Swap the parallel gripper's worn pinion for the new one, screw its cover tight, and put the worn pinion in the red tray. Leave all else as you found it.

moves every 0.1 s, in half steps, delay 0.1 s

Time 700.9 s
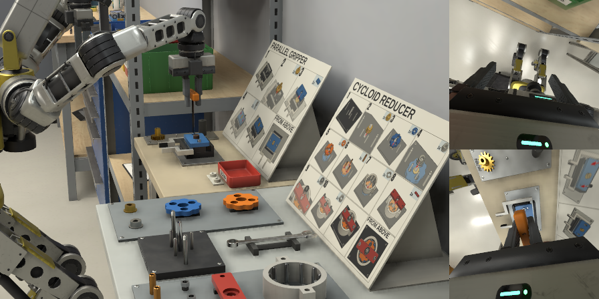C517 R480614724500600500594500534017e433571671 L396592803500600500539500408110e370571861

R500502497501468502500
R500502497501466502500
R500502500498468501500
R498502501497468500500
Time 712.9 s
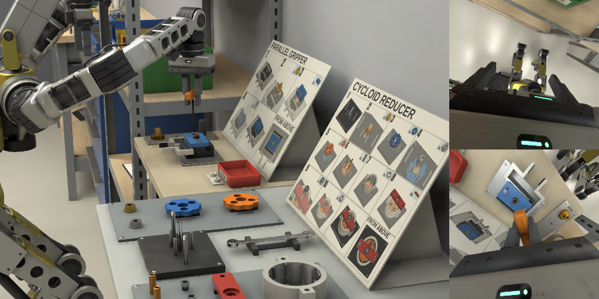C517 R480614724500600499401501512017e439581670 L396592803500600500539500408110e370571861

R501504502501398502500
R501504502501398502500
R501504502501398502500
R501504502501398502500
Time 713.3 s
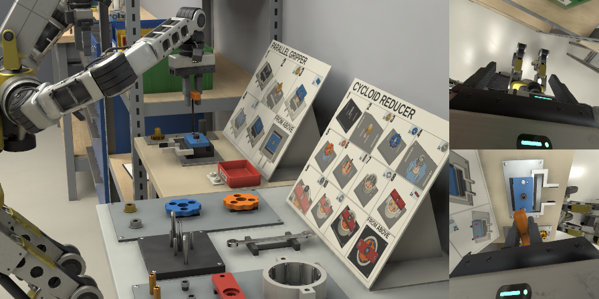C517 R480613724500600500421500439017e440583670 L396592803500600500539500408110e370571861

R500504500501398502500e500506497
R500504500503398500500
R498504501500402500500
R500504500500412500500e497496500
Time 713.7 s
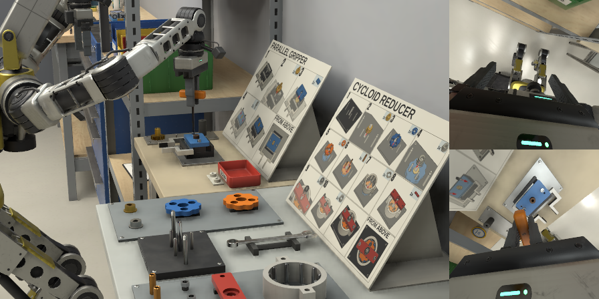C517 R480613724500600500485500401017e441584670 L396592802500600500539500408110e370571861

R500504500501422502500
R502504499501436502500
R501504502500450500500
R501504502500468500500e500498500
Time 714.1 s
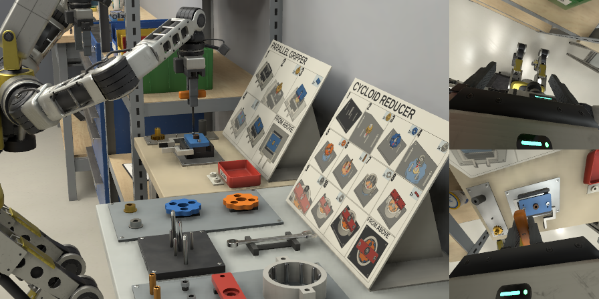C517 R480613724500600500530500405017e440584669 L396592803500600500539500408110e370571861

R501504502500480500500
hold
hold
R501502502
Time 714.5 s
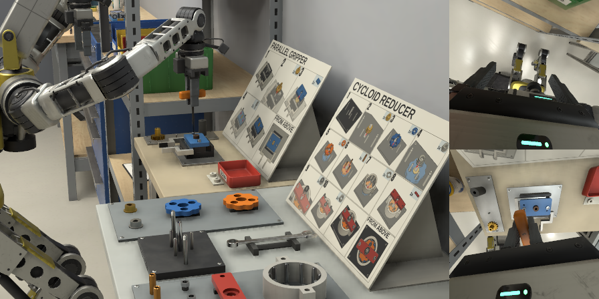C517 R480613724500600500542500409017e440584670 L396592802500600500539500408110e370571861

R501500502
R501496502
R501494502
R500490500
R500490500
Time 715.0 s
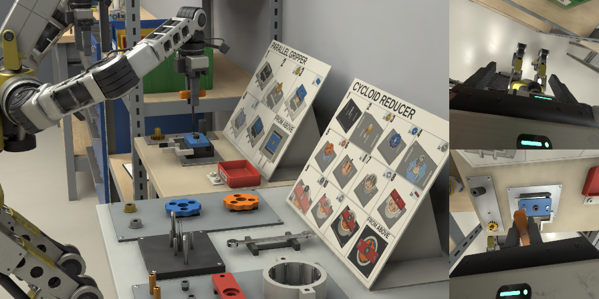C517 R480612724500600500542500409017e440583670 L396592803500600500539500408110e370571861

hold
hold
R500500500500506500500
R500500500500514500500
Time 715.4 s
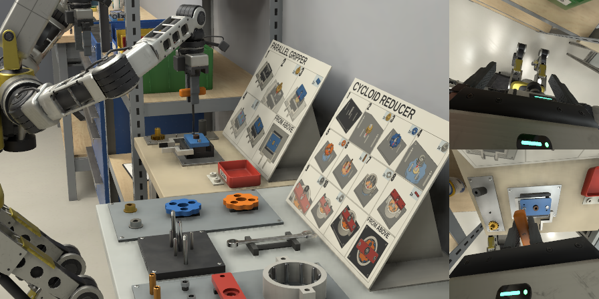C517 R480612724500600500540500408017e440583670 L396592803500600500539500408110e370571861

R500500500500526500500
R500500500500540500500
R500500500500556500500
R500500500500570500500
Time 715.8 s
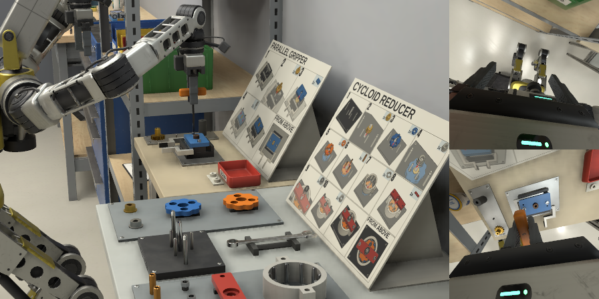C517 R480612724500600500517500401017e440583670 L396592803500600500539500408110e370571861

R500498500500584500500e493488500
R500498503500594500500
R501500502500598500500
R503502500500600500500
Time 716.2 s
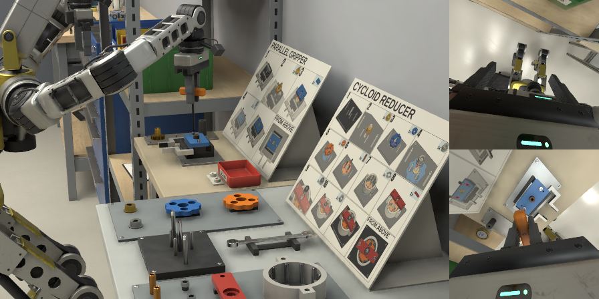C517 R480612724500600500445500417017e439581670 L396592803500600500539500408110e370571861

R499500498502602499500e493488497
R497498500502602499500
R500498500500600500500
R500500500500600500500e494488502
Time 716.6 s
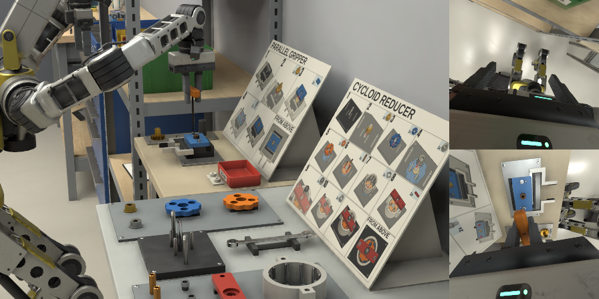C517 R480612724500600500402500479017e438579670 L396592802500600500539500408110e370571861

R500500500500602500500
R500500500500602500500
R501500502500600500500e492486503
R500500500500600500500
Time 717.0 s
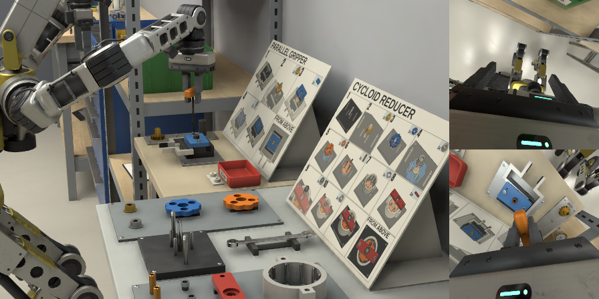C517 R480612724500600500416500554017e436576670 L396592803500600500539500408110e370571861

R500500500500602500500
R500502500500602500500
R499500498500600500500e490484500
R499500498500600500500
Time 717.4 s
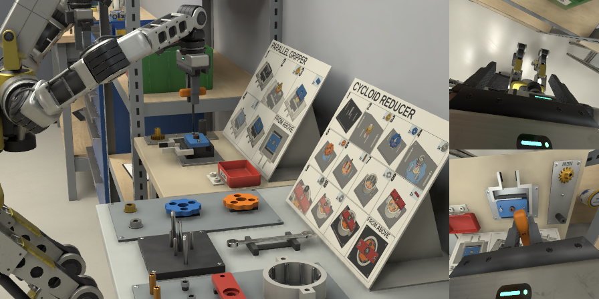C517 R480612724500600500477500597017e435573671 L396592803500600500539500408110e370571861

R500500500500602500500
R500500500500602500500
R502498499500600500500e490482507
R500498500500600500500e496492505
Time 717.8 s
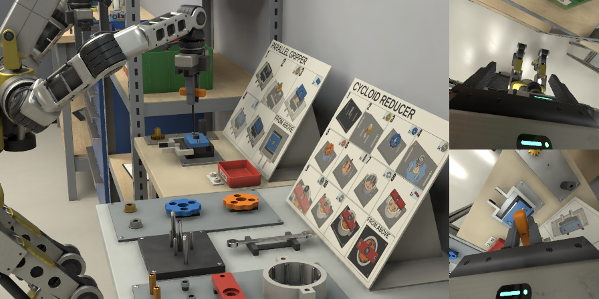C517 R480612724500600500544500590017e434571671 L396592803500600500539500408110e370571861

R500498500500600500500
R500500500500598500500
R498500501500588500500e503502500
R498500501500576500500
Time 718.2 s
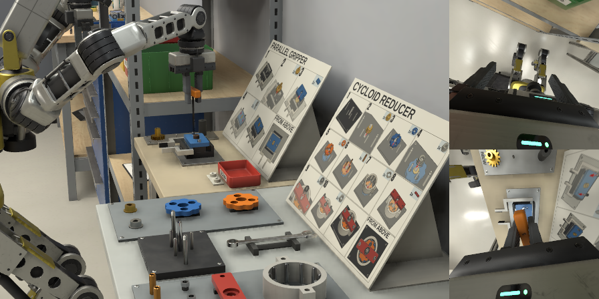C517 R480612724500600500596500529017e433570671 L396592803500600500539500408110e370571861

R500502500500564500500
R500500500500550500500
R500500500500532500500
R500500500500518500500
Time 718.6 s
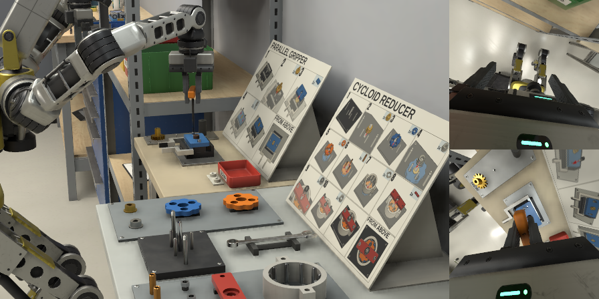C517 R480612724500600500600500491017e432569672 L396592803500600500539500408110e370571861

R500500500500508500500
hold
hold
R499500498
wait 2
